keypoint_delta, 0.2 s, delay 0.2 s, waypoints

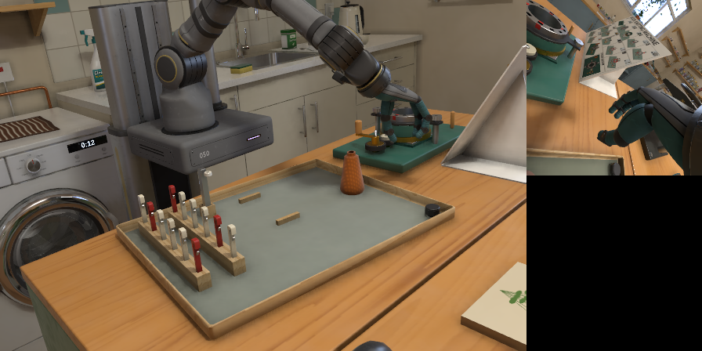R 249 284 888, 10 99 0, 99 -10 13, 34, tips 13 16 104, 18 62 105, 3 63 105. Base. Camera 1264, -3 36 93, 100 9 0

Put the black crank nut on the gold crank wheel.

R508540392504501506504499486t500499500i500499500m500500500 B500500500
